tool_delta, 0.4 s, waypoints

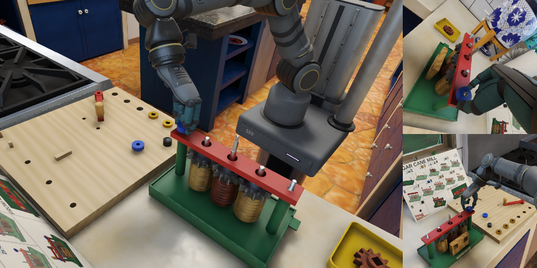R 1 310 428, 0 100 0, 54 0 -84, 14, tips 12 21 105, 13 58 105, 5 37 62. Base. Camera 471, 7 61 79, 99 -11 0

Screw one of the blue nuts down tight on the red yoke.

R500500499500500500506t490496500i509503500m500500500 B500500500
